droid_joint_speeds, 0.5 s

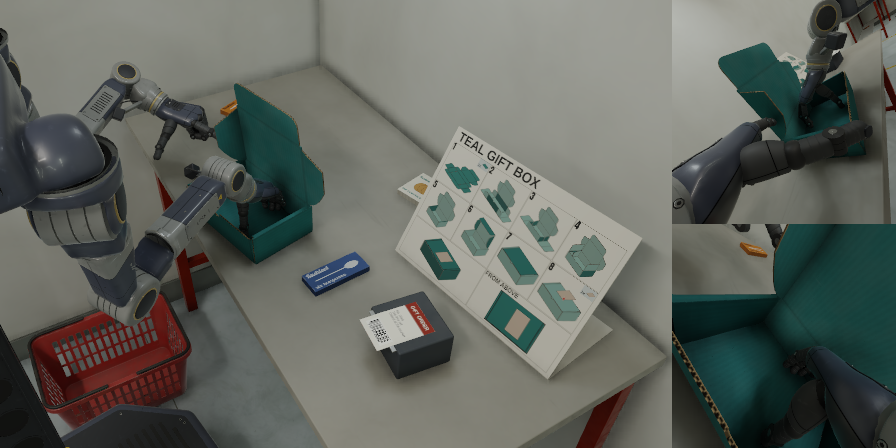R joints -60 24 37 76 -13 -57 -3, 495 75 815, 3 0 -100, 89 45 2, 90, tips 14 -8 124, 21 98 125, 3 96 125, -13 100 122, -28 100 105. L joints 45 24 -12 76 64 -94 -81, 485 287 892, 21 -32 -93, -52 77 -38, 59, tips 117 -12 62, 25 -133 107, 5 -40 64, -10 -38 58, -21 -38 55. Torso joints 634. Base. Camera -60 -913 1774, 47 59 -66, 78 -62 0

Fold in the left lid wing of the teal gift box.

[0.00, 0.00, 0.00, 0.00, 0.00, 0.00, 0.00, 0.08, 0.000, 0.000, 0.000, 0.000, 0.000, 0.000, 0.000, 0.000, 0.000, 0.000, 0.000, 0.000, 0.000, 0.000, 0.000, -0.02, -0.10, 0.00, 0.14, -0.03, 0.07, 0.07, 0.32, 0.000, 0.000, 0.000, 0.009, -0.022, -0.026, 0.000, 0.000, 0.000, 0.000, 0.000, 0.000, 0.000, 0.000, 0.000, 0.000, 0.000, 0.000, 0.000]
